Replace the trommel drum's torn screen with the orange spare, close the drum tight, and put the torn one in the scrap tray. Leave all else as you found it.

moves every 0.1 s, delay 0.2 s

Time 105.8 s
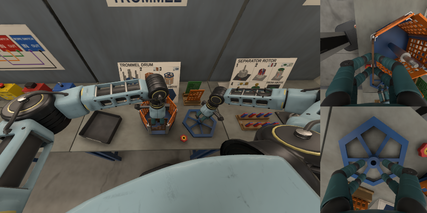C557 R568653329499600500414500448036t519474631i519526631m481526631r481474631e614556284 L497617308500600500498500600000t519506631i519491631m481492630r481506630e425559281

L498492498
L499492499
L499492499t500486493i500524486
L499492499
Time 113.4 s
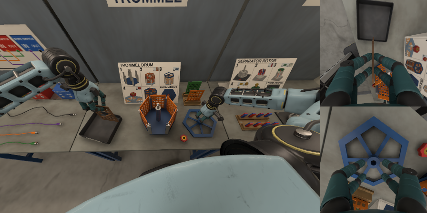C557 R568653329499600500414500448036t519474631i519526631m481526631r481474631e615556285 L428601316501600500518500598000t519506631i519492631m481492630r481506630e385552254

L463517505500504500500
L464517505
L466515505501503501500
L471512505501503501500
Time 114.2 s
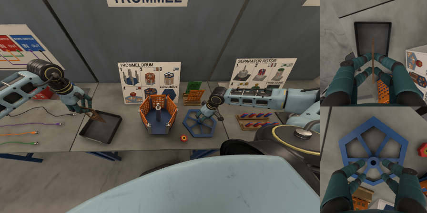C557 R568653329499600500414500448036t519474631i519526631m481526631r481474631e615556285 L405612321500600500525500597000t519506631i519492631m481492630r481506630e382556248

hold
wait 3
L501499499
hold
hold
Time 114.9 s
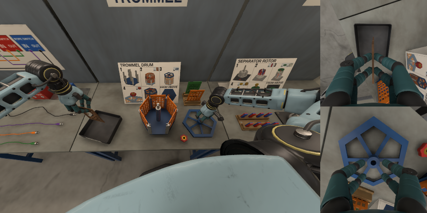C557 R568653329499600500414500448036t519474631i519526631m481526631r481474631e615556285 L404612321500600500525500597000t519506631i519492631m481492630r481506630e382556248

hold
R499492502500497500500
R499483504500493500500t500506498i500492498m500491498r500509498
R498474507500488500500t500503500i500497500m500497500r500503500
R497469508500485500500t500508498i500488497m500488497r500512497
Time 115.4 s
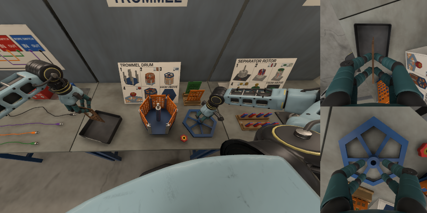C557 R568653329499600500414500448036t519474631i519526631m481526631r481474631e615556285 L404612321500600500525500597000t519506631i519492631m481492630r481506630e382556248

R498467510500483500500t500499501i500501501m500501501r500499501
R498466511500482500500m500502501r500498501
R498467514500482500500
R497468517500481500500
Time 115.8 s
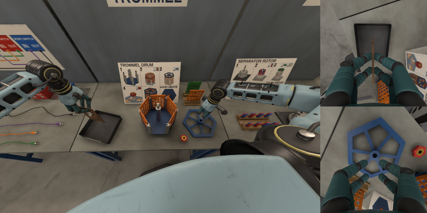C557 R567643332499600500425500434022t519480630i519518629m481518630r481482629e616554283 L404612321500600500525500597000t519506631i519492631m481492630r481506630e382556248

R497471521500481500500
R496473524500480500500r500499500
R496476527500480500500
R495478529500479499500
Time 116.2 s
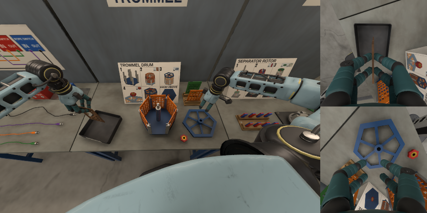C557 R567632338499600500441500419029t519477631i519523631m481522631r481478631e616553284 L404612321500600500525500597000t519506631i519492631m481492630r481506630e382556248

R495481530500480499500 Lt500487494i500525485m500523487
R495484531501480500500
R494489532501481500500
R493494533501482500500e481502526
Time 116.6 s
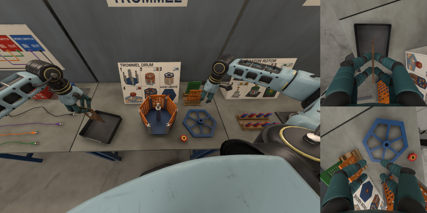C557 R565624348500600499464499407030t519477631i519523631m481523631r481477631e612554290 L404612321500600500525500597000t519506631i519492631m481492630r481506630e382556248

R493498533501483500500e479503526
R494500532501484500500 L500500499500501499500
R495502528501486500500
R496503523501488499500
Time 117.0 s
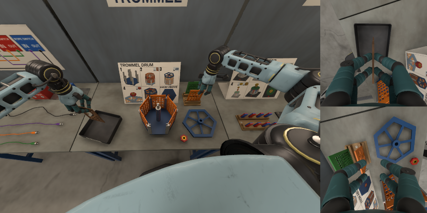C557 R563621360499600499485499401030t519477631i519523631m481523631r481477631e606555298 L404612321500600500525500597000t519506631i519492630m481492630r481506630e382556248

R498502514 L500499498500500500500
R499500506
R500499501501499500500
R500499499
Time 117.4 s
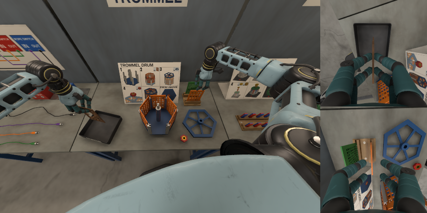C557 R562622368499600499500499400030t519477631i519523631m481523631r481477631e600557304 L404613321500600500526500597000t519506631i519492630m481492630r481506630e382556248

hold
Rt500505500i500495500m500495500r500505500
R500502499
R501504499t500505500m500495500
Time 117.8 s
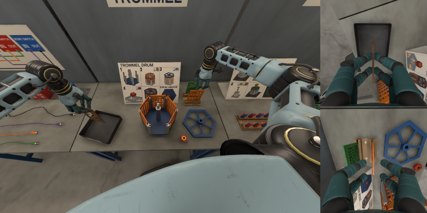C557 R562622370500600499502499400030t519477631i519523631m481523631r481477631e600557304 L404613321500600500526500597000t519506631i519492630m481492630r481506630e382556248

R501508498t500502499i500496499m500496499r500504499
R501511498t500509497i500487495m500486495r500513495
R501513498t500503499i500495498m500495498r500505498
R502514499t500507498i500489496m500489496r500511496
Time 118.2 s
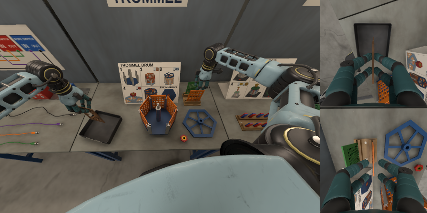C557 R562624370500600499502499400019t519483631i519517631m481517631r481483631e600558304 L404613321500600500526500597000t519506631i519492630m481492630r481506630e382556248

R501514499t500496502i500506503m500507503r500494503
R500513499m500507503
R500513499
R500513499m500504501
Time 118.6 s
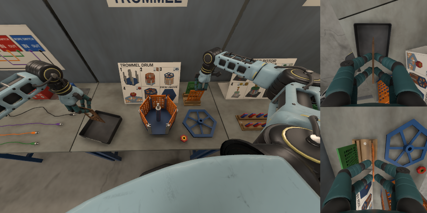C557 R563630370500600499502499400008t519487630i519511629m481511629r481489629e600559304 L404613321500600500526500597000t519506631i519492630m481492630r481506630e382556248

R501511499
R500508499
R500504499
hold
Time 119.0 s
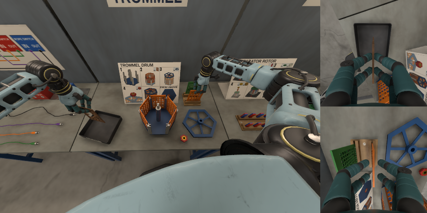C557 R563634370500600499502499400018t519483631i519517631m481517631r481483631e599561305 L404613321500600500526500597000t519506631i519492630m481492630r481506630e382556248

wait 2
Rt500505500i500495500m500495500r500505500
hold
Rt500505500i500495500m500495500r500506500
Rt500505500i500495500m500495500r500506500
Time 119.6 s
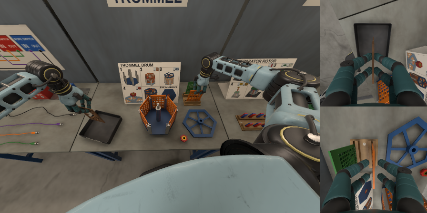C557 R563635370500600499502499400017t519484631i519517631m481516631r481483631e599561305 L404613321500600500526500597000t519506631i519492630m481492630r481506630e382556248

Rt500505500i500495500m500495500r500505500
Rt500505500i500495500m500495500r500506500
Rt500505500i500495500m500495500r500506500
Rt500504498i500494497m500494497r500506497
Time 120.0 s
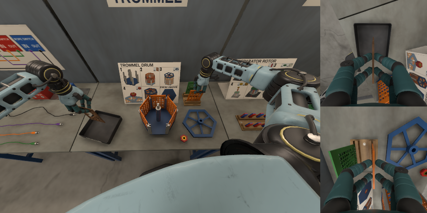C557 R563635370500600499502499400004t519491631i519510631m481510631r481490631e599561305 L404613321500600500526500597000t519506631i519492630m481492630r481506630e382556248

Rt500512493i500481489m500481489r500518489
Rt500519488i500470480m500470480r500529480
Rt500521487i500468478m500468478r500532478
Rr500531479
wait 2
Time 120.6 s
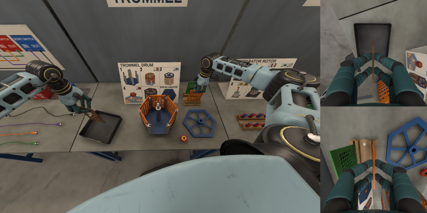C557 R563635370500600499502499400000t519494630i519507631m481507630r481494630e599561305 L404613321500600500526500597000t519506631i519492630m481492630r481506630e382556248

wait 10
R500499499
R500499500
hold
R499499501
R499498501
R499497501
R500495501
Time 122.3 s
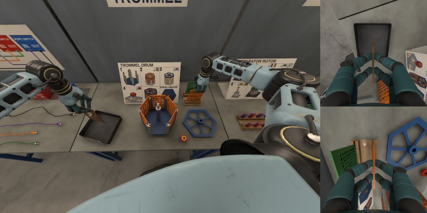C557 R563635370500600499501499400000t519494630i519507631m481507630r481494630e598561305 L404613321500600500526500597000t519506631i519492630m481492630r481506630e382556248

R500494500
R500493500
R500492499
R500492499
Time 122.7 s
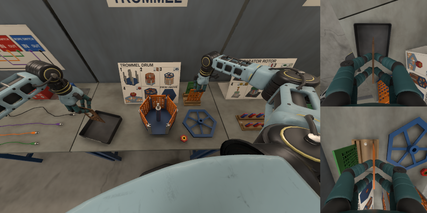C557 R563634371500600499502499400000t519494630i519507631m481507630r481494630e598561305 L404613321500600500526500597000t519506631i519492630m481492630r481506630e382556248

R500492498
R499492498
R499492498
R500492499t500519489
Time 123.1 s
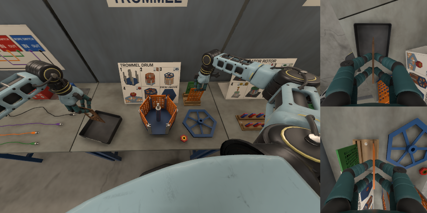C557 R563632371500600499502499400000t519494630i519507631m481507630r481494630e598560305 L404613321500600500526500597000t519506631i519492630m481492630r481506630e382556248

R500492499
R501492499
R500492498
R500492498
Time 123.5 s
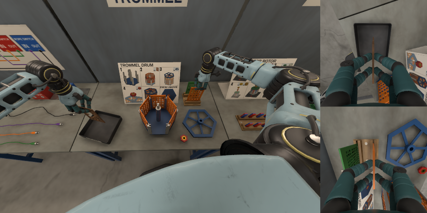C557 R563629371500600499502499400000t519494630i519507630m481507630r481494630e599560305 L404613321500600500526500597000t519506631i519492630m481492630r481506630e382556248

R500492499
R500492499
R500492500
R500491499
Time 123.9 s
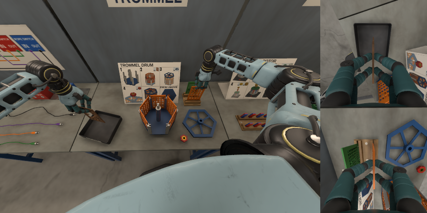C557 R563627371500600499502500400000t519494630i519507630m481507630r481494630e599559305 L404613321500600500526500597000t519506631i519492630m481492630r481506630e382556248

R500491499
R500492499
R499492499
R499492499
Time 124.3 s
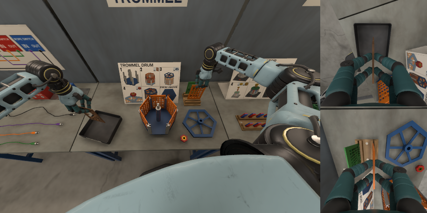C557 R563624371500600500502500400000t519494630i519507630m481507630r481494630e599558305 L404613321500600500526500597000t519506631i519492630m481492630r481506630e382556248

R499492499
R500492499
R500492499
R499491498
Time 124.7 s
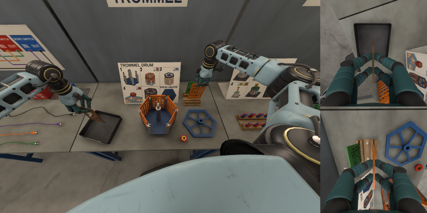C557 R563621371500600499502499400000t519494630i519507630m481507630r481494630e599558305 L404613321500600500526500597000t519506631i519492630m481492630r481506630e382556248

R499492498
R499492498
hold
R500497499
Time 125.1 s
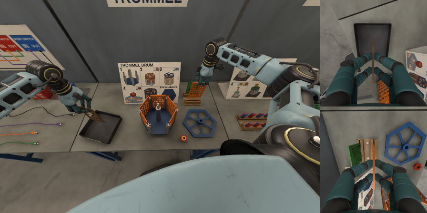C557 R562619371500600500502500400000t519494630i519507630m481507630r481494630e600557305 L404613321500600500526500597000t519506631i519492630m481492630r481506630e382556248

hold
hold
hold
hold
R498494495
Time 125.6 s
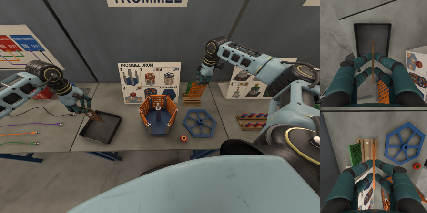C557 R562618371500600499502499400000t519494630i519507630m481507630r481494630e600557305 L404613321500600500526500597000t519506631i519492630m481492630r481506630e382556248

R496488491
R493482487
R492478484
R490476481
R489474480
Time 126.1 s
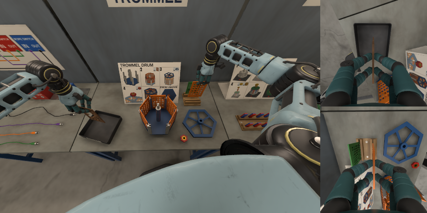C557 R561615369500600500502500400000t519494630i519507630m481507630r481494630e601556303 L404613321500600500526500597000t519506631i519492630m481492630r481506630e382556248

R489473480
R488472481
R488473480
R488475478e503492498
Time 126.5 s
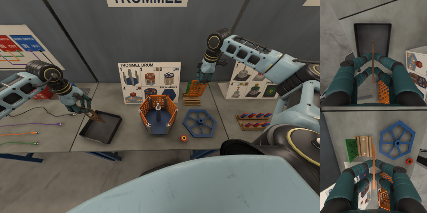C557 R558606363500600500502500400000t519494630i519507630m481507630r481494630e603554301 L404613321500600500526500597000t519506631i519492630m481492630r481506630e382556248

R487478477e503492498
R485482476
R483486475
R482489474
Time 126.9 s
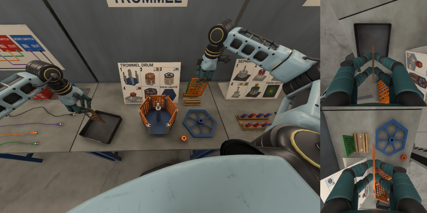C557 R554597356500600500502500400000t519494630i519507630m481507630r481494630e605551300 L404613321500600500526500597000t519506631i519492630m481492630r481506630e382556248

R482489473
R482488472
R481489472
R481491472
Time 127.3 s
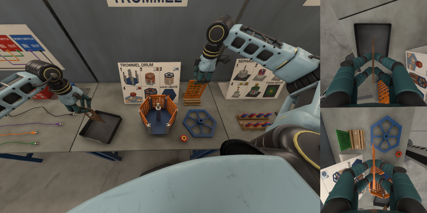C557 R548593348500600500501500400000t519494630i519507630m481507630r481494630e606550299 L404612321500600500526500597000t519506631i519492630m481492630r481506630e382556248

R481492472
R481492472
R481492473
R482493473
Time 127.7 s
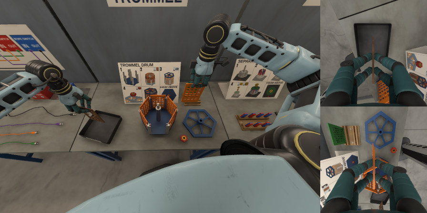C557 R541590338500600500501500400000t519494630i519507630m481507630r481494630e605550300 L404612321500600500526500597000t519506631i519492630m481492630r481506630e382556248

R480493475t500518490i500468478m500469478
R477493476
R475494477
R474495478e483495515
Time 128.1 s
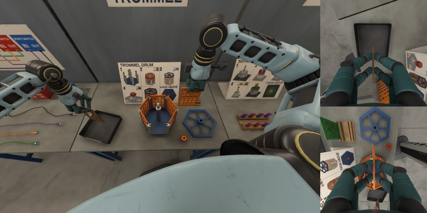C557 R534587329500600500501500400000t519494630i519507630m481507630r481494630e603549302 L404612321500600500526500597000t519506631i519492630m481492630r481506630e382556248

R473497479
R473498480
R472500480
R472501480
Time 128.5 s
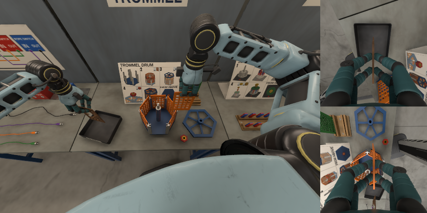C557 R525586322500600500502500400000t519494630i519507630m481507630r481494631e598548307 L404613321500600500526500597000t519506631i519492630m481492630r481506630e382556248

R471501480
R472501480
R472501481
R473502483
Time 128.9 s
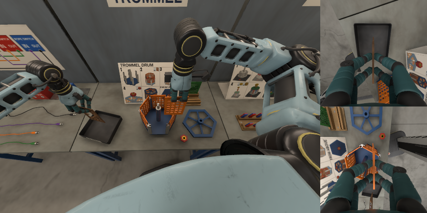C557 R515586315500600500501500400000t519494630i519507630m481507630r481494631e590548313 L404613321500600500526500597000t519506631i519492630m481492630r481506630e382556248

R473503486
R473504489
R476504491e475497508
R480504493e479498506 Le501498502
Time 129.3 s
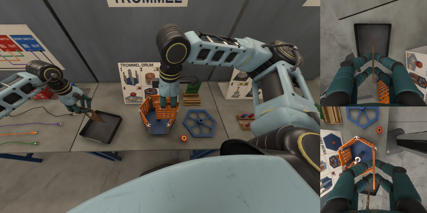C557 R505587310500600500502500400000t519494630i519507630m481507630r481494631e579548318 L404613321500600500526500597000t519506631i519492630m481492630r481506630e382556248

R488502495
hold
hold
hold
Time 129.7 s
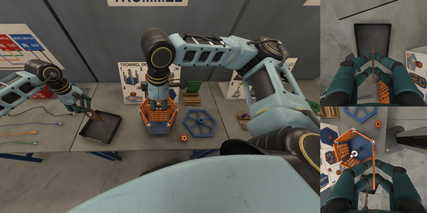C557 R498588307500600500502500400000t519494630i519507630m481507630r481494631e572547320 L405612321500600500526500597000t519506631i519492630m481492630r481506630e382555248

hold
hold
hold
hold
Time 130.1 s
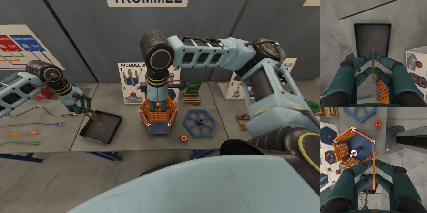C557 R497588307500600499502499400000t519494630i519507630m481507630r481494631e571547321 L404613321500600500526500597000t519506631i519492630m481492630r481506630e382555248

R502500500
hold
hold
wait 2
R501501499
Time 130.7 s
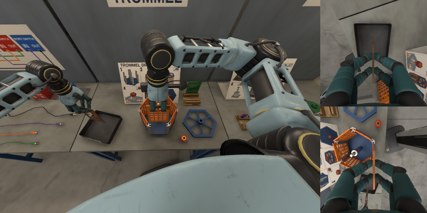C557 R498589307500600499502499400000t519494630i519507630m481507630r481494631e572547320 L404613321500600500526500597000t519506631i519492630m481492630r481506630e382555248

R500502498
R500505499
R500506499499500500500
R501507500
R502507500
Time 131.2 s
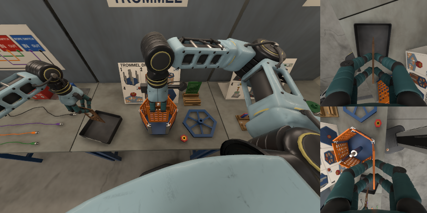C557 R498589307500600499502499400000t519494630i519507630m481507630r481494631e572548320 L404613321500600500526500597000t519506631i519492630m481492630r481506630e382555248

R502508499
R501508499499500500500
R501508499
R501507500
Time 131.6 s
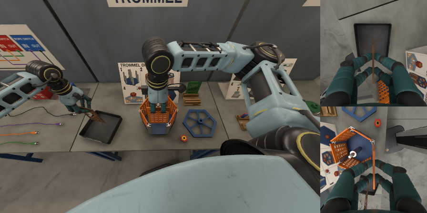C557 R498593308500600498502498400000t519494630i519507630m481507630r481494631e572549320 L404613321500600500526500597000t519506631i519492630m481492630r481506630e382555248

R501506500
R501504500
R501502499
hold
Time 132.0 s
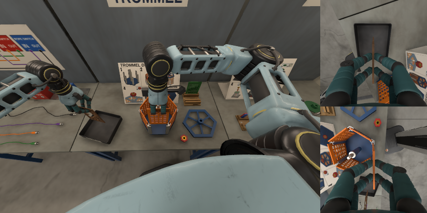C557 R498595308500600497502497400000t519494630i519507630m481507630r481494631e573551320 L404613321500600500526500597000t519506631i519492630m481492630r481506630e382555248

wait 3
R500500498
hold
R501502499
R501502499
R502503499
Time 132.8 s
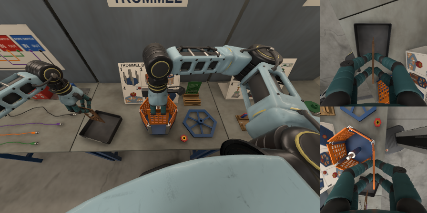C557 R498596308500600497502497400000t519494630i519507630m481507630r481494631e572551320 L404613321500600500526500597000t519506631i519492630m481492630r481506630e382555248

R501503499t500518491r500531478
R501503499
R501503499
R501503498
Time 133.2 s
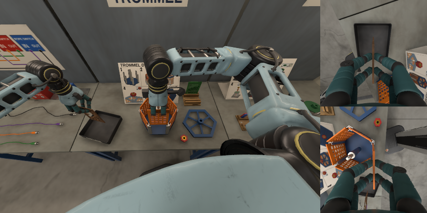C557 R498597308500600498502498400000t519494630i519507630m481507630r481494630e573551320 L404613321500600500526500597000t519506631i519492630m481492630r481506630e382555248

R501504499
R500504499
R500503499
R500503499
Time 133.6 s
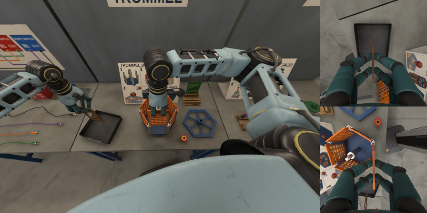C557 R498598308500600498502498400000t519493630i519507630m481507630r481494630e573552320 L404613321500600500526500597000t519506631i519492630m481492630r481506630e382555248

hold
R501503498
R501503498
R501503499
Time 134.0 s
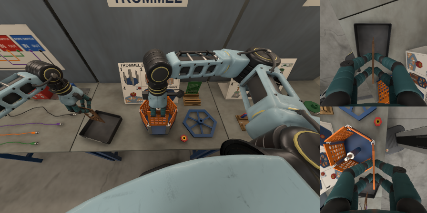C557 R498600308500600497502497400000t519493630i519507630m481507630r481494630e573553320 L404613321500600500526500597000t519506631i519492630m481492630r481506630e382555248

R501503499
R501505499
R501506499
R501506499
